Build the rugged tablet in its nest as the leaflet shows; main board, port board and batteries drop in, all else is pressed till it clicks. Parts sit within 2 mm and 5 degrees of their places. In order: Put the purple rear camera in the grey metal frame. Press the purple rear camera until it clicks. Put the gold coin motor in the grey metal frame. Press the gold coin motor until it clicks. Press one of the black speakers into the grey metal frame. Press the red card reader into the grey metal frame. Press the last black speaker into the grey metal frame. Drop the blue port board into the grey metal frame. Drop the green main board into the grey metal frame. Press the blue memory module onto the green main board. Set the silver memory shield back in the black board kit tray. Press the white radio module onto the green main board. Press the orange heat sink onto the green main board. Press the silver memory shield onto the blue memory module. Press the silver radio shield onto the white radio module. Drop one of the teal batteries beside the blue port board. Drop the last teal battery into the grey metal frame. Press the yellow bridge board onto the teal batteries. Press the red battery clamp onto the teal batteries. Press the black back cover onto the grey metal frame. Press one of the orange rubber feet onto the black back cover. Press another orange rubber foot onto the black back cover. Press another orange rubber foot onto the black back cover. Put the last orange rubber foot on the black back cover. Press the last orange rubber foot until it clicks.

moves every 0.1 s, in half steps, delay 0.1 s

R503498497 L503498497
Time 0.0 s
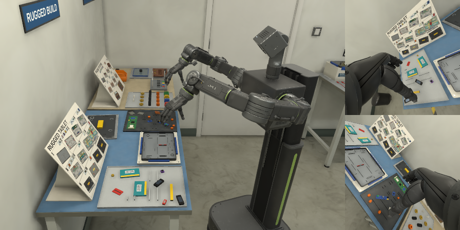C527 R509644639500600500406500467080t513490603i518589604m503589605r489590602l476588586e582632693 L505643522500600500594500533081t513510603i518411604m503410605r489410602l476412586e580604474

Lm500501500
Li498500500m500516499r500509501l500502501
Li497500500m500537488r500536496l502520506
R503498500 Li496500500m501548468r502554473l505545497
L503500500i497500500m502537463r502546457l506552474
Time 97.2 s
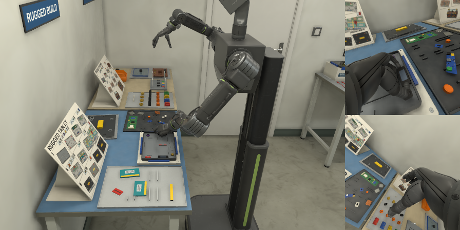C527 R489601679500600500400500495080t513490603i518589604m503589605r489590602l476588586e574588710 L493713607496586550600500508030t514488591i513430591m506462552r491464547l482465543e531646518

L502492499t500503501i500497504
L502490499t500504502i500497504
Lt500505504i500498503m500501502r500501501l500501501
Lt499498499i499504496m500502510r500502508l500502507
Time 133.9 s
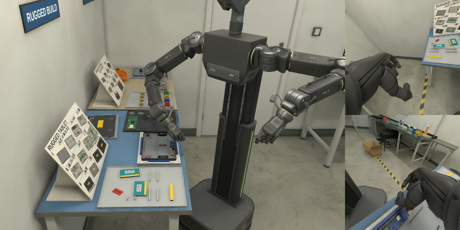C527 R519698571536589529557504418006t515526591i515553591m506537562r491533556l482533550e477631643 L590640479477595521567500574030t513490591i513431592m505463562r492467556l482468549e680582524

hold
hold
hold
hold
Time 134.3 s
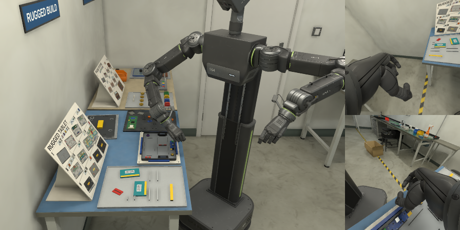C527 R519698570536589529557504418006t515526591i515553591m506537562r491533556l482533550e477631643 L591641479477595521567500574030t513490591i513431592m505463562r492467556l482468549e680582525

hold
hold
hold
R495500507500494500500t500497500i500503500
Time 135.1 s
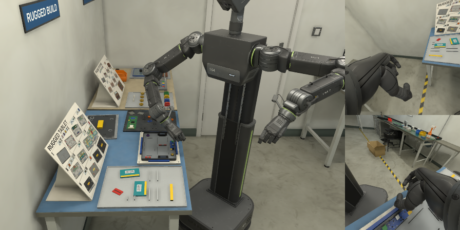C527 R517699572534589531563504422016t514519591i514560592m506537562r491533556l482533550e476631643 L591641479477595521567500574030t513490591i513431592m505463562r492467556l482468549e680582525

R450508558497440500500
R442510565497432500500e489484481
R439508567497428500500e480474473
R439508570498426501500e474464467
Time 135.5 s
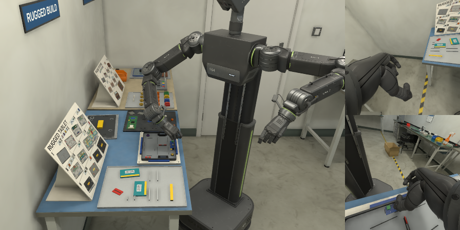C527 R509700581523590538583503444018t514518590i514561592m506537562r491533556l482533550e475629641 L591641479477595521567500574030t513490591i513431592m505463562r492467556l482468549e680582525

R437506571498424501500e472458466
R437506571497424500500e473454465
R437506571497424500500e476454465
R437506568497426500500e477454467
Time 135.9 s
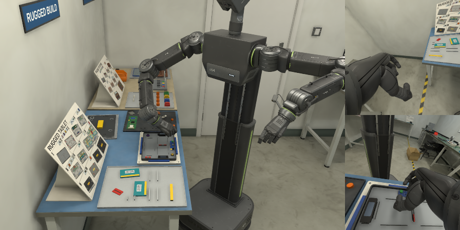C527 R499701591507590542598502480018t514518590i514561592m506537562r491533556l482533550e470622636 L591641479477595521567500574030t513490591i513431592m505463562r492467556l482468549e680582525

R436508570497426500500e479454466
R436508570497424500500e480454467
R436508573499424498500e482454473
R434508574499424498500e484454474
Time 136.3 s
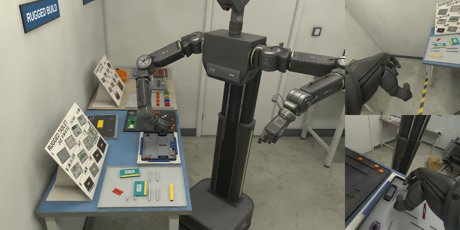C527 R489703602491591540598502519018t514518590i514561592m506537562r491533556l482533550e467615632 L591641479477595521567500574030t513490591i513431592m505463562r492467556l482468549e680582525

R435508575499424498500e485454476
R435506575499424498500e486454483
R435504575499426498500e488462495
R435504575499426498500
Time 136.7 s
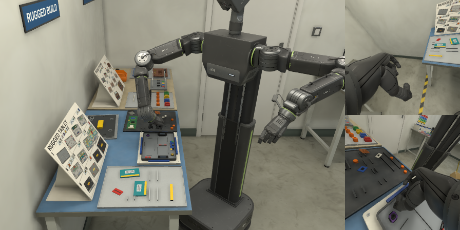C527 R479704612477592532583501556018t514518590i514561592m506537562r491533556l482533550e465608630 L591641479477595521567500574030t513490591i513431592m505463562r492467556l482468549e680582525

R437504577499426498500
R437506577500424497500
R437508577500424497500
R437508577500424497500
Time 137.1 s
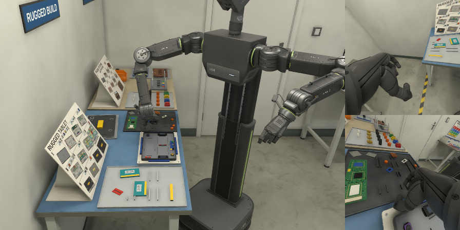C527 R469705623468593521556500583018t514518590i514561592m506537562r491533556l482533550e464605634 L591641479477595521567500574030t513490591i513431592m505463562r492467556l482468549e680582525

R437506574500426497500
R442504567499430498500
R448504559499438498500e499486551
R458504549500448500500e503498553
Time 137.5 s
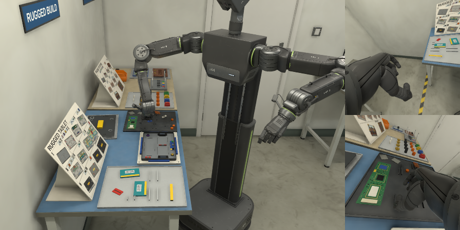C527 R459706634465593508521500598018t514518590i514561592m506537562r491533556l482533550e463602641 L591641479477595521567500574030t513490591i513431592m505463562r492467556l482468549e680582525

R467504538500460500500e504500549
R479502528500474500500e505502540
R487500519500484500500e505502530
Re504504523
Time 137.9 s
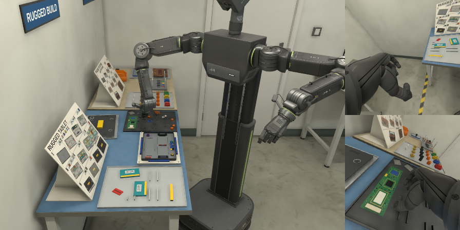C527 R454707639464593500500500600018t514518590i514561592m506537562r491533556l482533550e464602648 L591641479477595521567500574030t513490591i513431592m505463562r492467556l482468549e680582525

hold
hold
hold
hold
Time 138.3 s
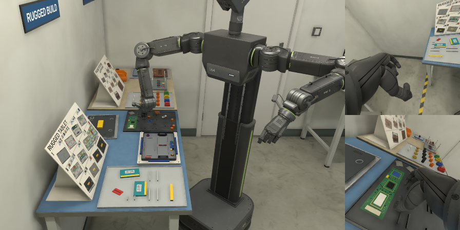C527 R453707640464593499498500600018t514518590i514561592m506537562r491533556l482533550e464603650 L591641479477595521567500574030t513490591i513431592m505463562r492467556l482468549e680583525

R489502509
R478502514
R460504524500498500500
R448508528e505504522
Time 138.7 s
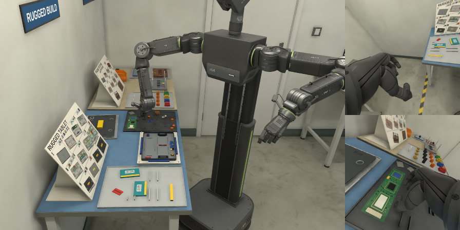C527 R451707641464593500498500600018t514518590i514561592m506537562r491533556l482533550e464602651 L591641479477595521567500574030t513490591i513431592m505463562r492467556l482468549e680583525

R448518528e508514522
R458530525e509524511
R474536516e508528501
R488536510e508532494
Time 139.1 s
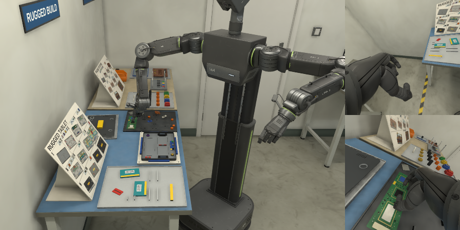C527 R443711645465594499497499600018t514518590i514561592m506537562r491533556l482533550e465605653 L591641479477595521567500574030t513490591i513431592m505463562r492467556l482468549e680582525

R495530504e508528494
R500522503e506522498
R501514502e504514499
R501508502
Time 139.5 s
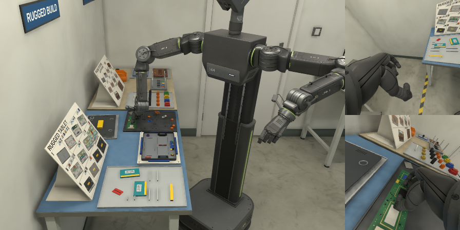C527 R443715645464593499497500600018t514518590i514561592m506537562r491533556l482533550e466609652 L591641479477595521567500574030t513490591i513431592m505463562r492467556l482468549e680582525

hold
hold
hold
R501504502
R503508500t500503500i500497500
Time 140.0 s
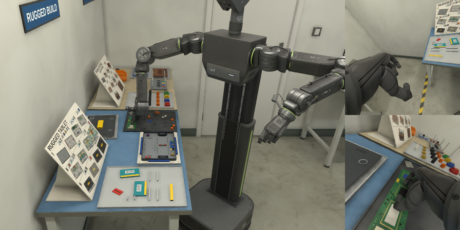C527 R443716645464593499497500600018t514518590i514561592m506537562r491533556l482533550e466609652 L591641479477595521567500574030t513490591i513431592m505463562r492467556l482468549e680582525

Rt500505500i500495500
hold
Ri501495500
Ri501495500
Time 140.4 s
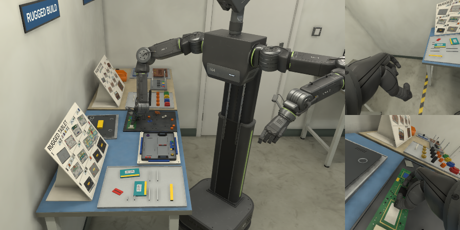C527 R443716645464593499497500600011t515522590i514556591m506537562r491533556l482533550e466610652 L591641479477595521567500574030t513490591i513431592m505463562r492467556l482468549e680582525

Rt500502500
Rt500502500i500501500
Rt500503500
Rt499501500i500498500
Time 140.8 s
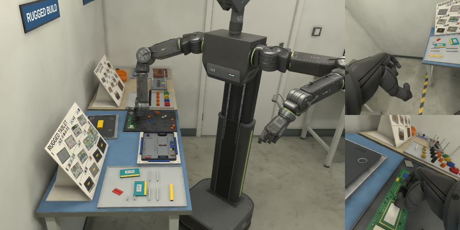C527 R443716645464593499497500600009t515524590i515554591m506537562r491533556l482533550e466610652 L591641479477595521567500574030t513490591i513431592m505463562r492467556l482468549e680582525

Rt500503499i501494498m500500498r500501498l500500498
Rt500506498i501490497m500500497r500500497l501500498
Ri501491496
R498500501t500508497i501490496m500500497r500500498l501500498
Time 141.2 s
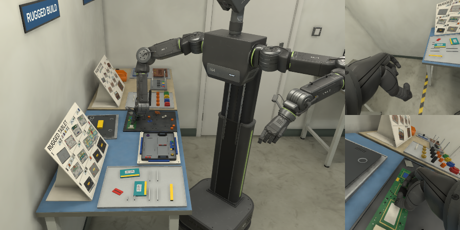C527 R443716645464593499497500600009t515524590i515554591m506537560r492534553l482533548e466610652 L591641479477595521567500574030t513490591i513431592m505463562r492467556l482468549e680582525

R498498501m500500497r500500498
R498492501r500500498l500500498
R500486500
R502472499500502500500t500505498i501493497m500500497r500500498l500500498
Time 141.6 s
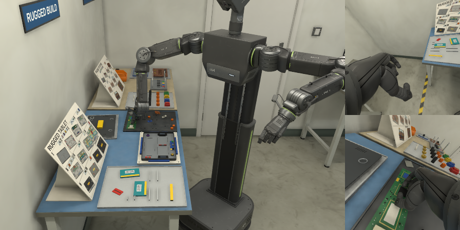C527 R443716645464593499497500600009t515523591i515553592m506537557r492533551l482533546e466609652 L591641479477595521567500574030t513490591i513431592m505463562r492467556l482468549e680583525

R505458496500506500500t500503498i501495498r500500498
R509448489500514500500l500501498
R513444481500526500500r500501499
R517450467500540500500t500504498
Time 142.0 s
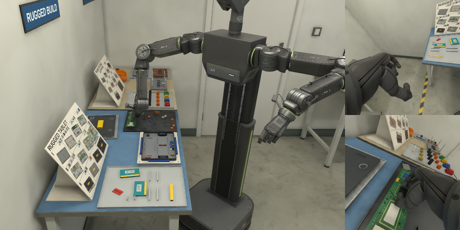C527 R444709644464593501503500600009t515523591i515553592m506537554r492534549l482534544e466605655 L591641479477595521567500574030t513490591i513431592m505463562r492467556l482468549e680582525

R519460458500552500500t500505498i501494497m500501499r500501499l500501499
R523474449500560500500t500506498i501493497r500501499e492498460
R524484448500562500500t500507497i501492496e490502445
R524492448500562500500t500508496r500501499e491504437
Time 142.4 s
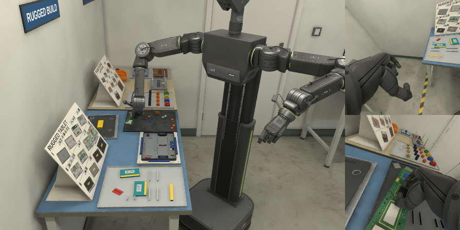C527 R447704637466593511531500595009t515523591i515553592m506538553r492535548l482535543e465604651 L591641479477595521567500574030t513490591i513431592m505463562r492467556l482468549e680582525

R521496448500564500500i502491496l500500499e493504433
R521498448500564500500e497508440
R521498448500564500500r500501499e500512448
R521500448500564500500e501510449
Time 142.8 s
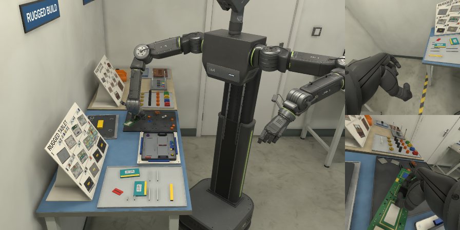C527 R450703629471593522561500580009t514523591i515553592m506538553r492536547l482535543e464605642 L591641479477595521567500574030t513490591i513431592m505463562r492467556l482468549e680582525

R521500451500564500500e503512453
R520500449500564500500e505514459
R520500449500562500500e507518468
R520500449500562500500e508518472
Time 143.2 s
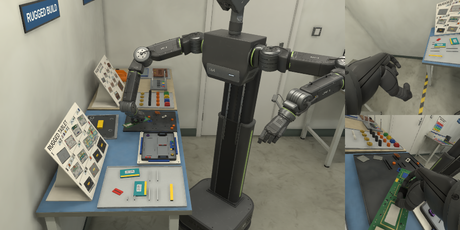C527 R454704622480593531584500555009t514523591i516553592m506538553r492536547l482535543e464607635 L591641479477595521567500574030t513490591i513431592m505463562r492467556l482468549e680582525

R521500451499562498500e508516475
R523500449497564500500e506514479
R521498451498564501500
R520498452498564501500
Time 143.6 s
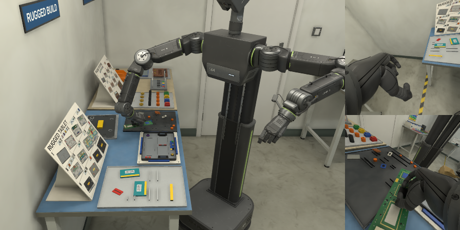C527 R457704614491593535597500524009t514523591i516553592m506538553r492536547l482535543e465610632 L591641479477595521567500574030t513490591i513431592m505463562r492467556l482468549e680582525

R519498458500560500500
R515498469499544498500
R509498482
Rt501507496i500493496m500500499
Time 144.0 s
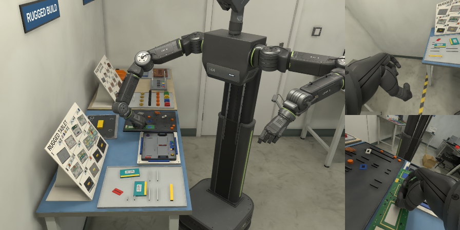C527 R460703608501593536600500498009t514523591i516553592m506538553r492536547l482535543e466612632 L591641479477595521567500574030t513490591i513431592m505463562r492467556l482468549e680582525

R502500499500504500500t501504498i500495498
Rt501503498i500496498m500500501l500500501
Rr500500501
R503498500498502501500
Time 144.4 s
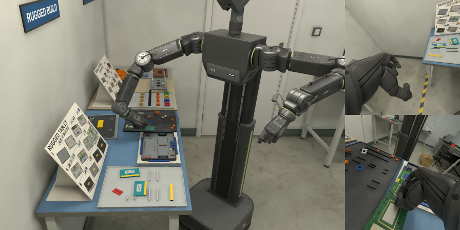C527 R460704608502593536600500496009t515523591i515553592m506538553r492536547l481535543e466612632 L591641479477595521567500574030t513490591i513431592m505463562r492467556l482468549e680582525

R508498488498518501500l501500501
R514498473498536501500
R519500460500552500500
R522500455500560500500
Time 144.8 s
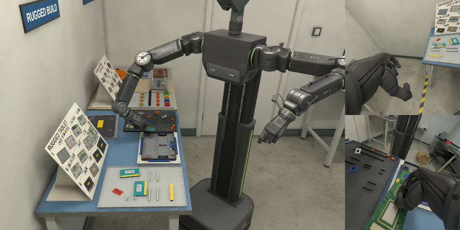C527 R462704604506593536598500482009t516523591i515553592m506538554r492536548l482535544e466612633 L591641479477595521567500574030t513490591i513431592m505463562r492467556l482468549e680582525

R522500455500564500500t499504498i501495498e499502514
R522500455500564500500t499505497i501494497
R522498455500564500500t499506497i501493497m500500499l500500499
R522498455499564498500t500507497i501492496r499500499
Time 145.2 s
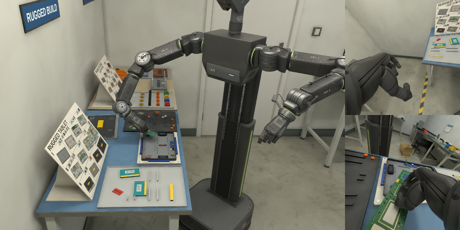C527 R466704597517593532587501451009t515524591i515553592m506538554r492536548l482535544e466612635 L591641479477595521567500574030t513490591i513431592m505463562r492467556l482468549e680582525

R522498455497564500500t500508497
R522498455497564500500i502491495
R522498455498564501500
R521498454500564500500t501508496
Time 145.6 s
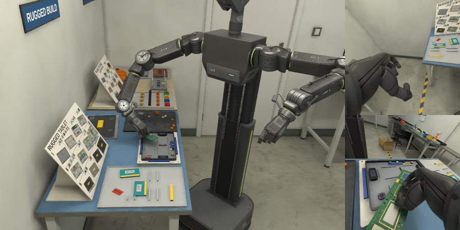C527 R469704590527593524567500425009t515523591i515553592m506538553r491536547l482535543e466612640 L591641479477595521567500574030t513490591i513431592m505463562r492467556l482468549e680582525

R521498454500566500500i501491496
R520498452497566500500
R521502454498566501500e506506535
R522506455498564501500
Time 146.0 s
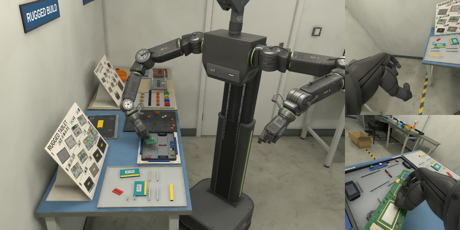C527 R472704582533593514538501407009t515523591i515553592m506538553r491536547l482535543e466612645 L591641479477595521567500574030t513490591i513431592m505463562r492467556l482468549e680582525

R523514459498558501500
R520522465497552500500
R515528474497538500500
R510532484497526500500
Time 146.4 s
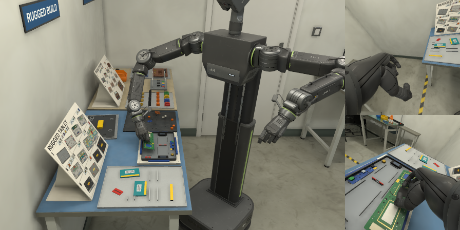C527 R476707575536593504510501401009t516523591i515553592m506538553r491536547l482535543e467614647 L591641479477595521567500574030t513490591i513431592m505463562r492467556l482468549e680582525

R505528490
R503520497t499507496i501493496e510522499
R502510499t499505497i501495498e507516499
Rt499504498i501496499e504508502
